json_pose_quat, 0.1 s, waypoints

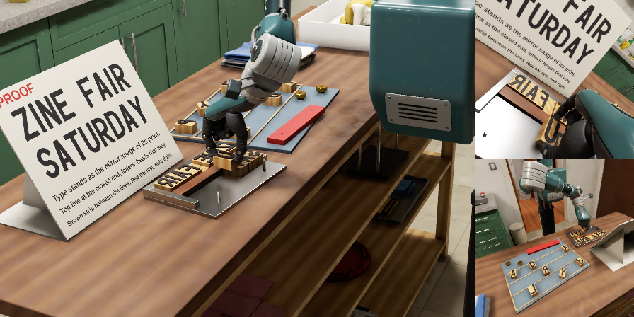R 399 80 61, 0 0 -100, 99 -10 0, 23, tips 16 21 124, 15 73 125, 7 45 63, -10 43 56, -22 42 51. Base. Camera -291 1236 664, 45 -79 -41, -88 -48 -5
{"arm": {"position": [0.399, 0.080, 0.061], "rotation": [0.001, -0.742, -0.670, 0.001], "gripper": 0.023, "thumb": [0.016, 0.021, 0.124], "index": [0.015, 0.073, 0.125], "middle": [0.007, 0.045, 0.063], "ring": [-0.010, 0.043, 0.056], "little": [-0.022, 0.042, 0.051]}, "base": [0.000, 0.000, 0.000]}

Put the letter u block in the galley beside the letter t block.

{"arm": {"position": [0.398, 0.080, 0.058], "rotation": [0.002, -0.742, -0.670, 0.000], "gripper": 0.008, "thumb": [0.016, 0.032, 0.122], "index": [0.016, 0.063, 0.123], "middle": [0.007, 0.044, 0.063], "ring": [-0.010, 0.043, 0.055], "little": [-0.021, 0.042, 0.051]}}
